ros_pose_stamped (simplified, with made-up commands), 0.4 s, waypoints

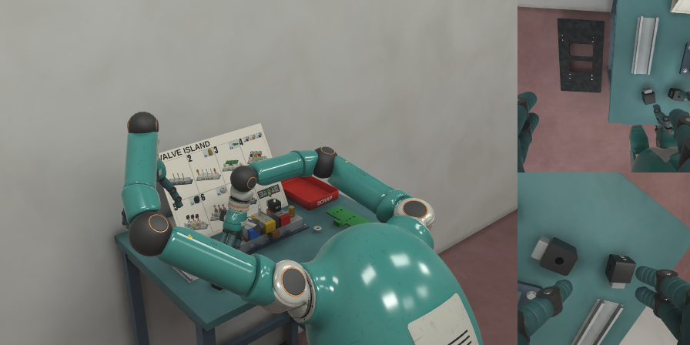R 407 166 73, -2 28 -96, -51 82 25, 63, tips 0 -40 146, 12 39 146, -12 40 147. L 470 346 261, 0 0 -100, 0 -100 0, 126, tips 0 75 145, 12 -74 147, -12 -74 147. Base. Camera -750 920 1007, 72 -54 -44, -61 -79 -3
right_pose: {position: {x: 0.4072, y: 0.1658, z: 0.0733}, orientation: {x: -0.262, y: 0.955, z: 0.138, w: 0.030}}
right_gripper: {position: 0.0626}
right_thumb: {thumb_x: 0.0000, thumb_y: -0.0402, thumb_z: 0.1457}
right_index: {index_x: 0.0115, index_y: 0.0393, index_z: 0.1462}
right_middle: {middle_x: -0.0115, middle_y: 0.0397, middle_z: 0.1466}
left_pose: {position: {x: 0.4702, y: 0.3461, z: 0.2614}, orientation: {x: -1.000, y: 0.000, z: 0.001, w: 0.000}}
left_gripper: {position: 0.1261}
left_thumb: {thumb_x: 0.0000, thumb_y: 0.0751, thumb_z: 0.1455}
left_index: {index_x: 0.0115, index_y: -0.0741, index_z: 0.1465}
left_middle: {middle_x: -0.0115, middle_y: -0.0741, middle_z: 0.1465}
base: {forward: 0.0000, left: 0.0000, turn_left: 0.000}

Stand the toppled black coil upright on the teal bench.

right_pose: {position: {x: 0.4058, y: 0.1900, z: 0.0702}, orientation: {x: -0.616, y: 0.786, z: 0.048, w: 0.029}}
right_gripper: {position: 0.0636}
right_thumb: {thumb_x: 0.0000, thumb_y: -0.0405, thumb_z: 0.1458}
right_index: {index_x: 0.0115, index_y: 0.0397, index_z: 0.1462}
right_middle: {middle_x: -0.0115, middle_y: 0.0397, middle_z: 0.1471}
left_pose: {position: {x: 0.4701, y: 0.3461, z: 0.2612}, orientation: {x: -1.000, y: 0.000, z: 0.001, w: 0.000}}
base: {forward: 0.0001, left: 0.0000, turn_left: 0.000}
